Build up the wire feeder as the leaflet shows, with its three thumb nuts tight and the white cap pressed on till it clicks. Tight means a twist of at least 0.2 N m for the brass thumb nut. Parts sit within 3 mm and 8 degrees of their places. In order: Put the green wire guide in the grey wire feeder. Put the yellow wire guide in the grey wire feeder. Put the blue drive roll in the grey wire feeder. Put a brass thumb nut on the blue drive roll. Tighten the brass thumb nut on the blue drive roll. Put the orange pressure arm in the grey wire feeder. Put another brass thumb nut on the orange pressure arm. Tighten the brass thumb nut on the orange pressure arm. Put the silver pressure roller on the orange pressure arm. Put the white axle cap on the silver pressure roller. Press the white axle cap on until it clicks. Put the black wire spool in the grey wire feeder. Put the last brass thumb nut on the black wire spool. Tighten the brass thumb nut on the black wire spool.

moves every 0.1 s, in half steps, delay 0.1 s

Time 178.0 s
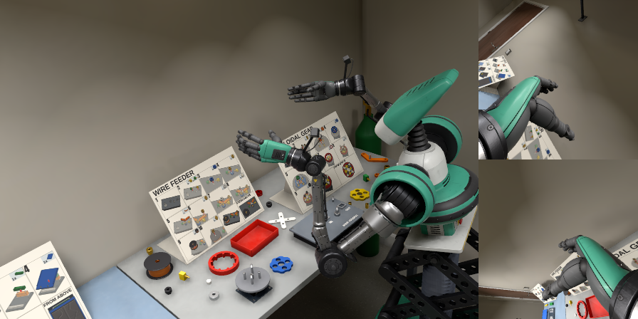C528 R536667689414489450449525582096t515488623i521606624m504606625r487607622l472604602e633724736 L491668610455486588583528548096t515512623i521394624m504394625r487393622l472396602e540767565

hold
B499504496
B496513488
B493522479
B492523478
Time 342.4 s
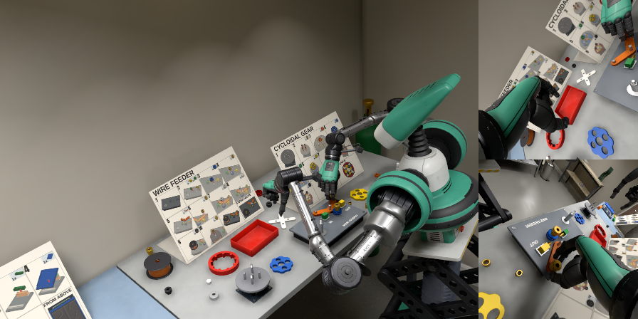C528 R560771666500600500475500403028t515526624i523568625m506568625r490540566l479540559e635720726 L503738607484599506524510403033t515486624i515421626m507456574r490459566l479461559e542743520

R501500498501376498500t500501500i500499500m500498500
R498500499501376498500t500504500i500497500m500495500e399506446
R500500500501382498500
R500498500502422496500t500504500i500496500
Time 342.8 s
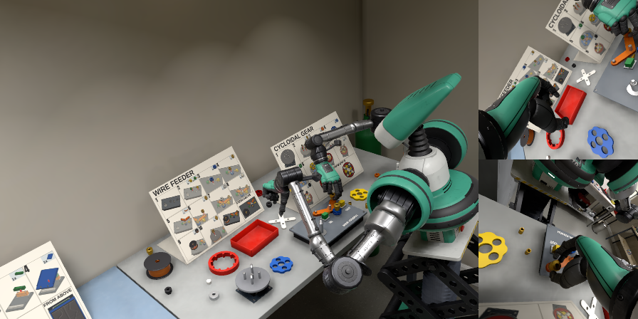C528 R560771665500600499559500419023t515527624i523566625m506565625r490540566l479540559e616723716 L503738607484599506524510403033t515486624i515421626m507456574r490459566l479461559e542743520

R501498498504468497500t500502500i500501500
Rt501514496i499495499m500494498r500500498l500500499
R502500501t503527489i498489496m500488494r500500497l500500497
R500500500500506500500t504535484i498485494m499485492
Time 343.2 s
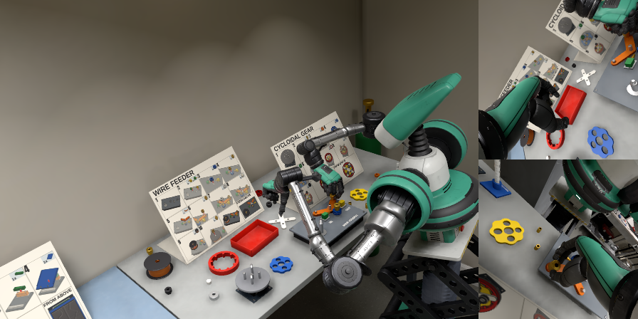C528 R560771665500600500577500436018t515530624i523563625m506562625r490540565l479540558e612723713 L503738607484599506524510403033t515486624i515421626m507456574r490459566l479461559e542743520

R501500498500544500500t503532486i499487495m499486493r500500497l501500498e529496523
R503500499502590501500i498486495m499485493r500500497l501501498
R503500499502616501500t503530487m500486494l501501498e589498555
R504500497500622500500t503528489i498488497m500487495r500500497l500500498
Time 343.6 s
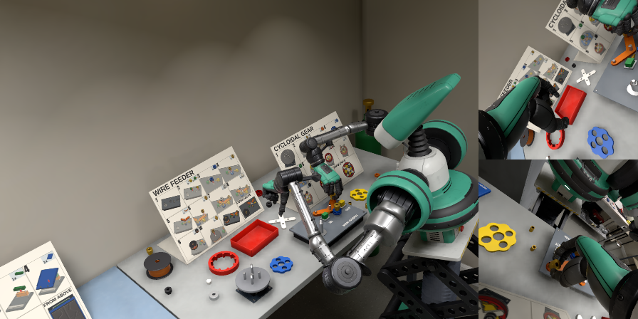C528 R560771665501600501544501410016t515531624i523563624m505561624r490540561l479540555e623722721 L503738607484599506524510403033t515486624i515421626m507456574r490459566l479461559e541743520

R502500496499624502500t503525490i499489497m501488495l500500498e604484542
R502500496499622502500t502523492i499491497m501490496r500501497l500500498
R502500496499612502500t502519494i499493498m500492497l500501498e582462520
R502500496497600501500t502516495i499495498m499493497r500501498
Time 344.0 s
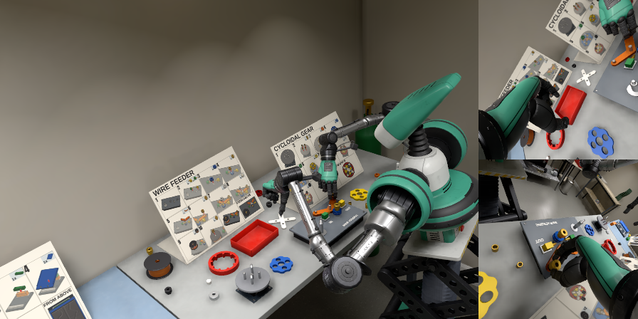C528 R560771665501600501460501408016t514531624i524562624m507561625r490540558l479541553e642718728 L503738607484599506524510403033t515486624i515421626m507456574r490459566l479461559e542743520

R501500498499592502500t503513496i499497499m500495498r500501499l500501499e544458506
R501500498499586502500t503512497i499498499l500501499
R502500496499584502500t503514496i499496499m500494498r499501499e507460495
R500500496500584500500t504520493i499493498m499491496r499501499
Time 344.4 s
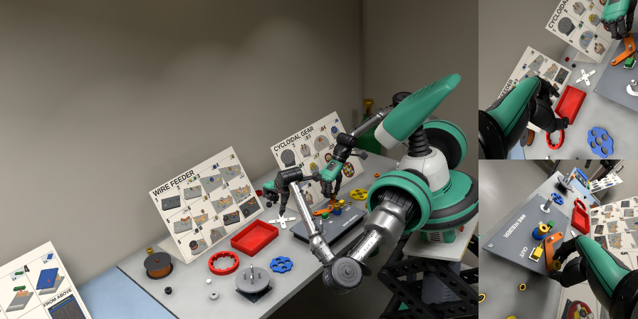C528 R560771665501600500413501451018t514530624i523563624m506562625r490541557l478542551e648710728 L503738607484599506524510403033t515486624i515421626m507456574r490459566l479461559e541743520

R500500496500590500500t504523492i499491498m499489496r500502499
R499500497500596500500i499491497m500489495e447476485
R499500497502606501500t505524492i498490497m500488495
R499500497502616501500t505522492i498491497
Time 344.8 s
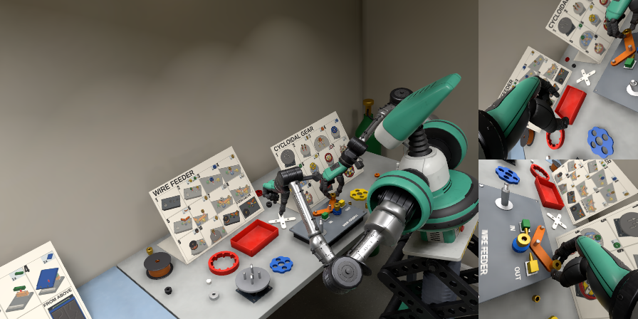C528 R560771665501600499401501515016t514531624i524562625m506562625r490543556l478542551e638705725 L503738607484599506524510403033t515486624i515421626m507456574r490459566l479461559e542743520

R499500497502622501500t504521493m500489496e383484447
R498500499502624501500t504518495i499493498m500491497
R499500497503622499500t502508498i500497499m500496499e396480426
R499500497503620499500t499500500i500501500m499500500e416442412 Le500498500
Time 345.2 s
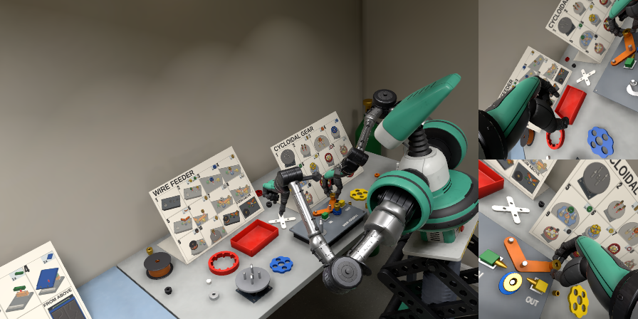C528 R560771665500600499448501585017t515531624i524563625m506562625r490543556l478542551e616702713 L503738607484599506524510403033t515486624i515421626m507456574r490459566l479461559e541743520

R498500499503554499500t500499500m500501500e466428439
R498498499503460499500t500498500i499501500m500501500
R502498501500398500500t501498500i500502500m500502500
R502498501500380500500t500497500i500503500m500502499
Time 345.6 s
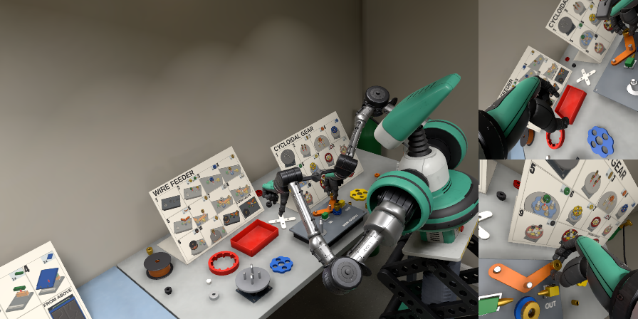C528 R560771665501600500459500591021t514529624i523565625m506565626r490543556l478542551e618693710 L503738607484599506524510403033t515486624i515421626m507456574r490459566l479461559e542743520

R502500501500378500500m500502499
R501500498500378500500t500498500r500499502l500499501e611526564
R501498498499386502500m500502500r500498504l500498504
R500498500499398502500i500501500r500497505l501497504e581518531
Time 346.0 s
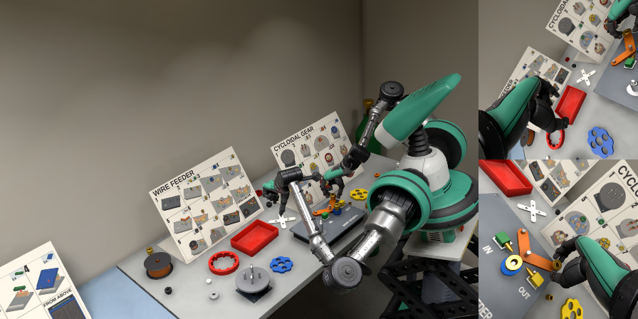C528 R560772665502600500404501527026t514526624i523567625m506567625r490543557l478541551e638698723 L503738607484599506524510403033t515486624i515421626m507456574r490459566l479461559e542743520

R501498503497408501500r500499506l501499505
R499498502497416501500
R499500502497422501500t501499500r500501503l500500503
R496498503497424501500r500500502
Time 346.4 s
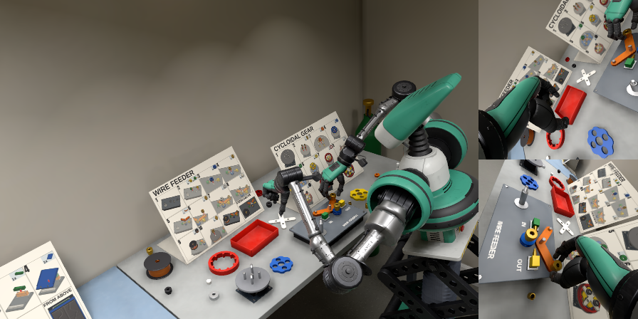C528 R561771665501600501407501462028t514526624i523568625m506568625r490541563l479540557e647701726 L503738607484599506524510403033t515486624i515421626m507456574r490459566l479461559e542743520

R497498501498420499500l500500502e492570516
R499500502498414499500r500499501e477602515
R501502503498408499500r500499501l500500501e460594505
R499500502500396500500
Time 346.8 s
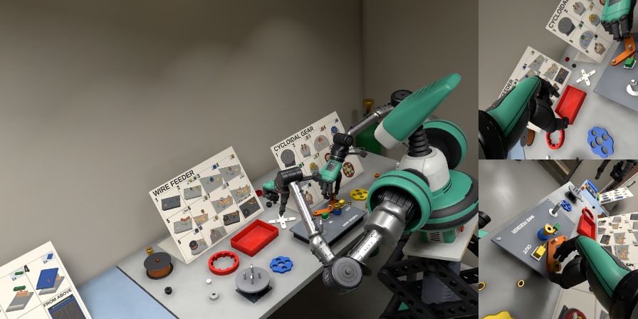C528 R560771665501600500444501417028t515525624i523568625m506568625r490540565l479540559e642717728 L503738607484599506524510403033t515486624i515421626m507456574r490459566l479461559e541743520

R500498500500384500500
R501500498499378497500e400518462
R499500497499376497500t500503500i500498500m501498500
R498498499501376498500t500505500i500497500m501496500e399500443
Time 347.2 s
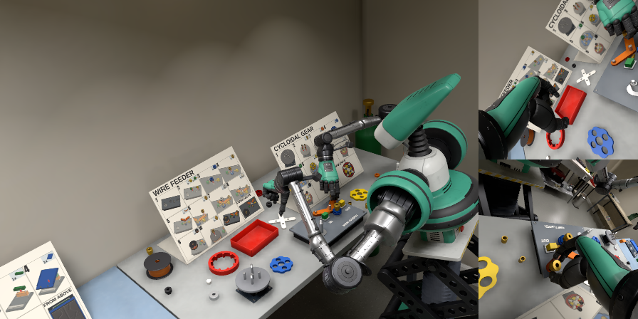C528 R560771665500600500523500403028t515525624i523568625m506568625r490540566l478539559e624722721 L503738607484599506524510403033t515486624i515421626m507456574r490459566l479461559e542743520

R500500500501388498500
R500498500503432499500t500499500i500497500m500496500
R501498498503474499500t499500500i500501501m500501501
Rt500511497i500497499m499497499r500500499l501500499
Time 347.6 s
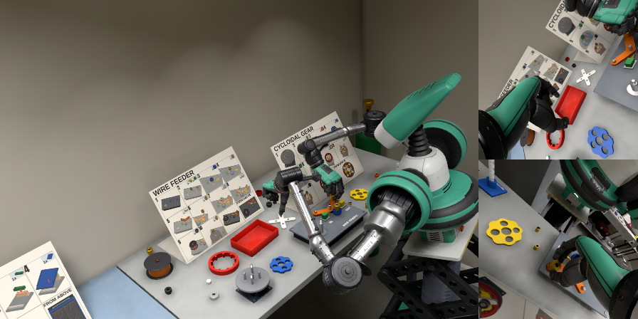C528 R560771665500600499576500435022t515527624i523565625m507564625r490540566l478539559e613723714 L503738607484599506524510403033t515486624i515421626m507456574r490459566l479461559e542743520

Rt502528490i499489496m499489495r500500497l501500497
Rt505540481i498481493m499482491
R501500498501510498500r500500497
R504498497500546500500t505537482m499483492r500500497l500500498e529496523
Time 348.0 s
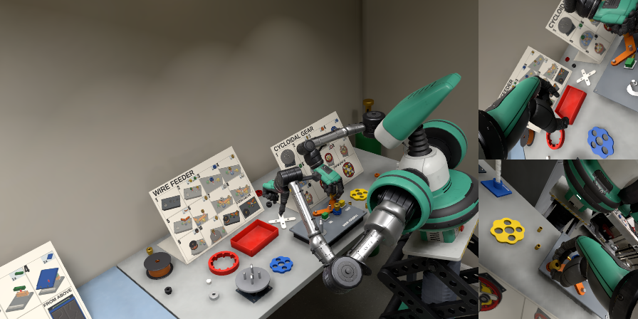C528 R560771665500600500577500436016t515532623i524562624m506562624r491540563l479539557e613723714 L503738607484599506524510403033t515486624i515421626m507456574r490459566l479461559e542743520

R504498497502584501500t505534484i496485495m499484493l500500498
R504500497500602500500t504531487i497488496m499487494r500500497l500501498e579498548
R502500496500606500500t504526490i497490497m500490496r500500497l501501498
R502500496500608500500t503521493i499492498m501492497l500501498e590488540
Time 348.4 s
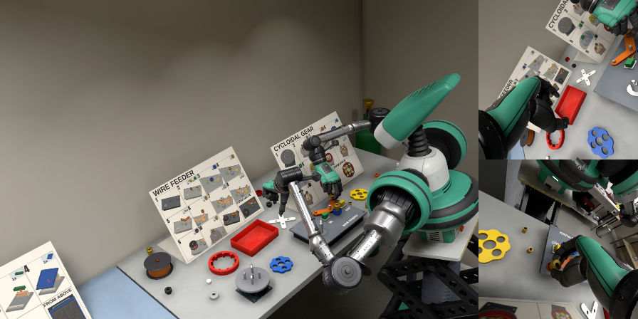C528 R560771666501600501529500404016t514532624i524562625m505562624r491540560l479540554e627722723 L503738607484599506524510403033t515486624i515421626m507456574r490459566l479461559e542743520

R502500496499608502500t503517495i499494498m501494498r499501498l500501498
R501500498499606502500t502515496i499496499m501495499l500501498
R501500498499604502500t502512497i499497499m500496499e570470517
R502500496499600502500t502511497i499497499m500496499r500501499l500501499
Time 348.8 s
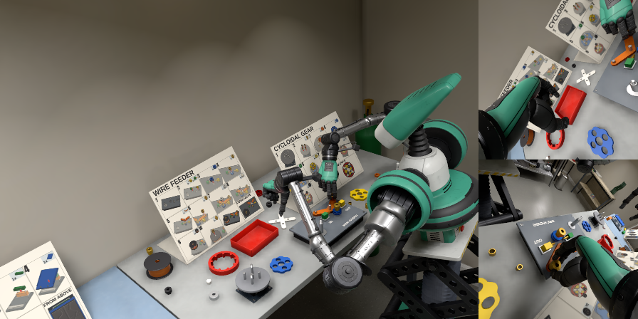C528 R560771665501600501455501411017t514531624i524563625m506563625r490541557l479541552e643718728 L503738607484599506524510403033t515486624i515421626m507456574r490459566l479461559e542743520

R500500496497594501500i499497499m500496498
R500500496497588501500t503512497r500502499
R502500496500586500500t503515496i499496499m500495498e500498500
R501500498502590501500t502509498i500497500m500496499r500501500e479522498
